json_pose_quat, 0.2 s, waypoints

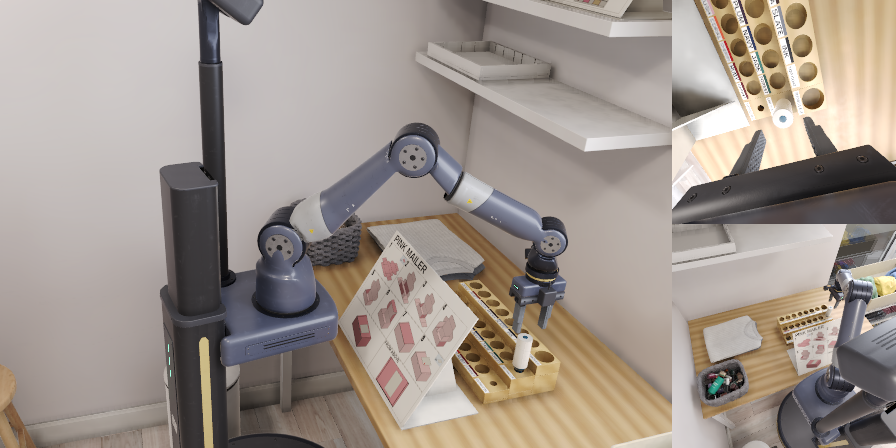R 506 -355 191, -1 1 -100, 99 -14 -1, 56. Base. Camera -482 -1271 1034, 42 80 -44, 89 -45 4
{"arm": {"position": [0.506, -0.355, 0.191], "rotation": [0.007, -0.755, -0.656, -0.001], "gripper": 0.056}, "base": [0.000, 0.000, 0.000]}

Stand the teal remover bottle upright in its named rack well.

{"arm": {"position": [0.509, -0.339, 0.200], "rotation": [0.002, -0.755, -0.656, 0.000]}}
